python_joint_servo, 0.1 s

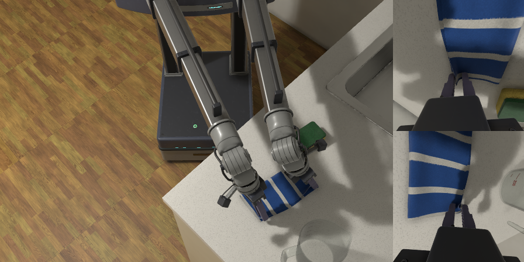R joints -22 223 223 12 -70 -106, 898 215 930, 25 30 -92, 77 52 38, 13. L joints 7 169 197 -24 -89 -62, 802 363 931, -4 40 -92, -82 -54 -20, 14. Torso joints 660. Camera 1328 132 2144, -50 -8 -86, -3 100 -8
right.servo_j([-0.378, 0.223, 0.223, 0.201, -1.216, -1.843])
right.gripper.move(0.013)
left.servo_j([0.127, 0.169, 0.197, -0.412, -1.555, -1.078])
left.gripper.move(0.014)
torso.move(0.660)

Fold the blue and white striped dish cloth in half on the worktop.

right.servo_j([-0.378, 0.225, 0.225, 0.214, -1.204, -1.847])
left.servo_j([0.129, 0.172, 0.200, -0.420, -1.556, -1.081])
